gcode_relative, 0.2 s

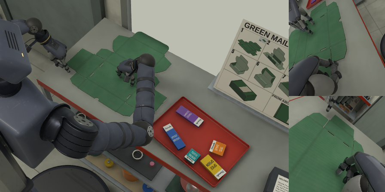R 544 -27 17, 0 1 -100, 7 100 1, 35, tips 16 12 124, 15 80 125, 6 43 75, -10 40 66, -22 39 59. L 420 274 36, -4 14 -99, -31 94 14, 0, tips 33 -78 95, 28 -107 124, 5 -40 64, -10 -38 59, -22 -37 54. Base. Camera -230 -676 1370, 46 32 -83, 58 -81 1

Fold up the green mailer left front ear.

T1 G91 G1 X0.4 Y0.2 Z-2.4 A0.0 B0.0 C0.0 S33.1
T2 G91 G1 X-0.8 Y-1.5 Z-11.3 A1.3 B0.5 C0.0 S0.0
